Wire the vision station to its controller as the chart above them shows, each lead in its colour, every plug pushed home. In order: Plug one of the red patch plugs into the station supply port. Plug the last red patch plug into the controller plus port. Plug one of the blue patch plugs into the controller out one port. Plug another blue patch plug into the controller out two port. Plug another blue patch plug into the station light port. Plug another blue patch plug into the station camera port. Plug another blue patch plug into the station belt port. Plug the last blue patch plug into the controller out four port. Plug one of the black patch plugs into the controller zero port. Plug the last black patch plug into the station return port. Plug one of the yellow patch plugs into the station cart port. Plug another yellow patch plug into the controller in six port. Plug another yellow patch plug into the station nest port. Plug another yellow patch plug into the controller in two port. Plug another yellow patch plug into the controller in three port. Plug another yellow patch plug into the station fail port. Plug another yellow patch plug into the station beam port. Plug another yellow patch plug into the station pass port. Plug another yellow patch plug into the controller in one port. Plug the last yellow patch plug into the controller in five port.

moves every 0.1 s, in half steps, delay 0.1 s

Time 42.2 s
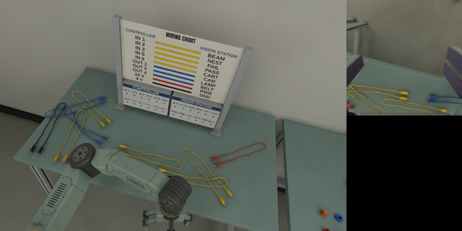C548 R516717320500600500400500497120e445694363

hold
B503500498
B512501494
B524502487
B536502480
B546502475
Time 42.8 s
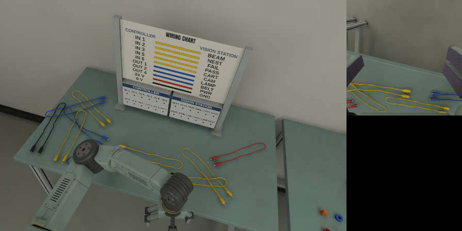C548 R517717324500600500400500499120e447694368

B555502470
B560503467
B566503464
B567503463
B568502463
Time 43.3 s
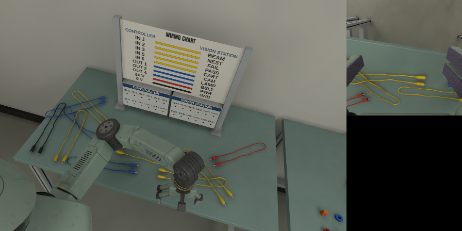C548 R527717343500600500401500511120e462694392

B564502464
B559502467
B552502471
B542502477
B532502482
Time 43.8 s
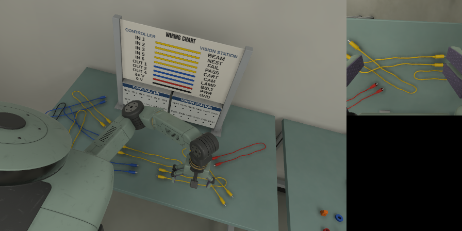C548 R540717360500600500403500523120e482694418

B521502488
B509501495
hold
hold
hold
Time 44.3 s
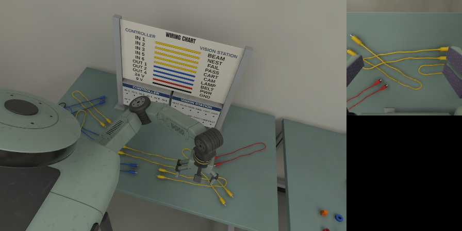C548 R543717364500600500403500526120e488694426

hold
hold
hold
R511508516502482500494e482474507
R523518535502462500482e466446511
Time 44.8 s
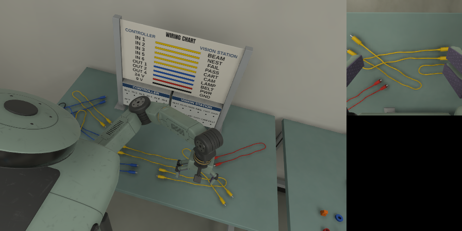C548 R543717364500600500403500525120e488694425

R532524549504444500500e456424509
R538528553504434500478e462418497
R540528553506428500500e478444493
R538528553506428500483
R536528551506428500500
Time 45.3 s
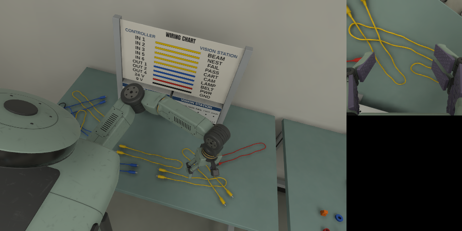C548 R552724377497600504405499469090e480677426

R536526551506426500480
R536524551506426502500
R534524549504426502484
R532526549504428504500
R532528551504426504481
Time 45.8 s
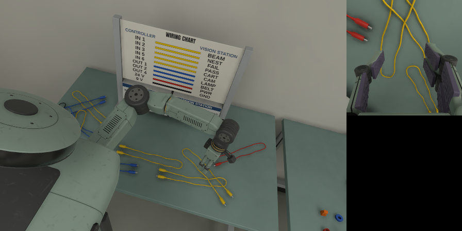C548 R562731390492600505445499416061e484677423

R536528551502428504500
R540528553502428504485
R538526551502430504500
R536528549502434504486
R533526545500444504500
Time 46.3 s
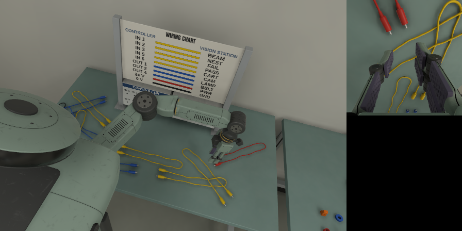C548 R572738404485599498508499400034e491681420

R531526539500452502494
R525522533500462502500
R519516527502474500500
R512508514502486500500
hold
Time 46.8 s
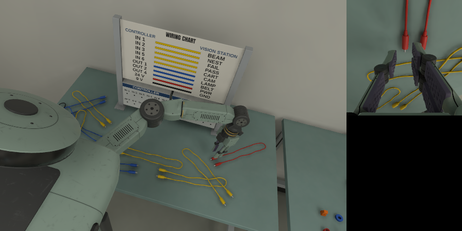C548 R579744413484598492543500410025e498687416

hold
hold
R508516500500504498500
R516534501500506498500
R518544503500508500500
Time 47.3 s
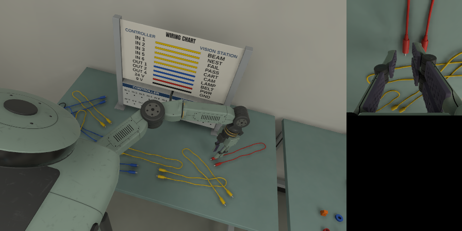C548 R580746413485599493542500409025e498687415

R516544505500506500500
R510534504
R504522500
R500510500
hold
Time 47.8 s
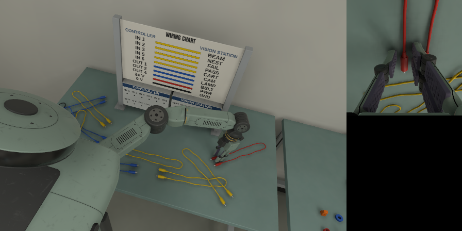C548 R583754414485599493539500408025e502693413

hold
R498506500500500500475
hold
hold
hold
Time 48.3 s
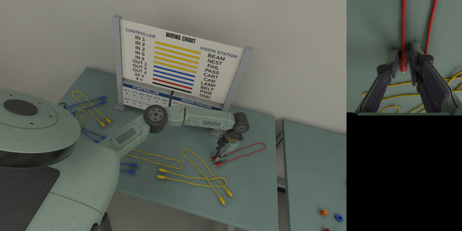C548 R583755414486599493539499408015e501693414

hold
hold
R498498502
R500472502
R500442500
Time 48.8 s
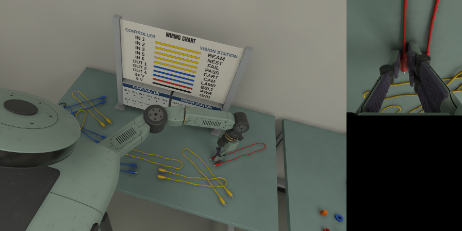C548 R582754414485599493540500408012e501693414

R498428498
R498436500
R498462500
hold
R500500500
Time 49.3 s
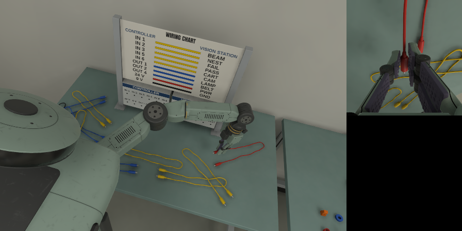C548 R582740414485599493539500408012e501686412

hold
R494500502500504500500
R468498511500524500500
R437494524500546500500
R411492535498570500500
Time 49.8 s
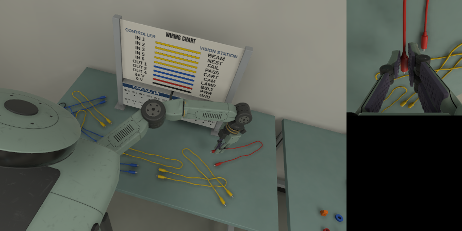C548 R578740415484599496528500404012e499685414

R399490541498586502500
R397492543500594502500
R403494541500594502500
R407494537500596502500
R409494533500594502500
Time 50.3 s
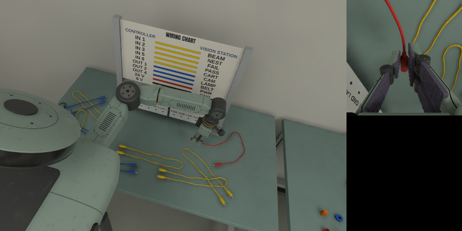C548 R552738426486599508451501413012e473680430

R409496533500594502500
R407498535500596502500
R407500539500594502500
R408502551500594502500
R436512570500588502500
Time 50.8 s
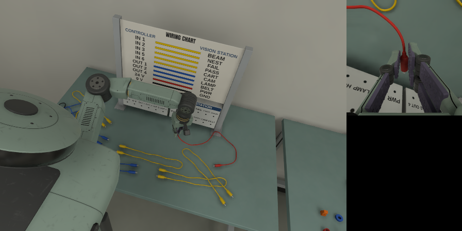C548 R528737436497598517402501481012e443680439

R467524583500576502500
R496526574500546502500
R506516554502518502500
R511506530502504500500
R509500518
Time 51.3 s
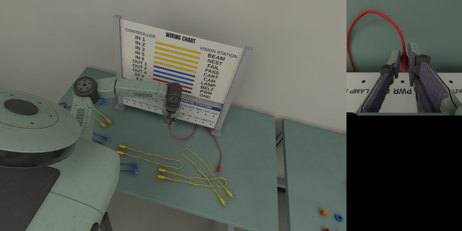C548 R522742453504599516403499526012e429687441

R506500512
R502500508
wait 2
R500500500
hold
R502500502
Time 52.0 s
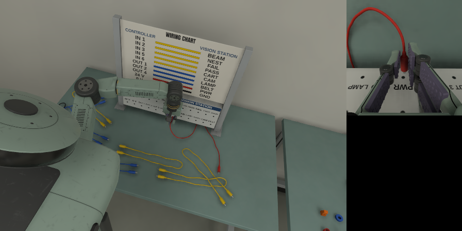C548 R523742455504598517403500526012e430687441

R504500508
R507498516
R507498520
R507500518
R505500516
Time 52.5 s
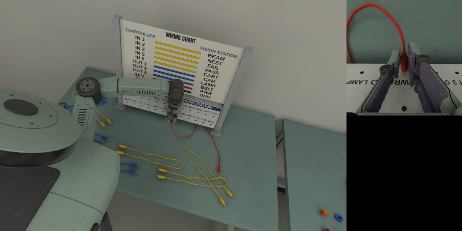C548 R525742458504599516403500526012e432687441

R505500516
R505500518
R503500518
hold
R502500510502500498514
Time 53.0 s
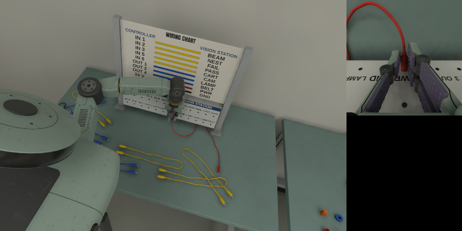C548 R525742461504599515403499526012e433688441

R502500506
R500500500
R500500498500500500494
hold
hold
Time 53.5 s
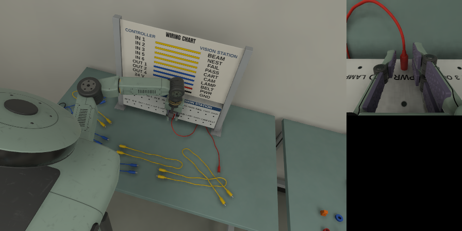C548 R525742461504598517403500525025e433688441

hold
hold
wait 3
R498500498
hold
hold
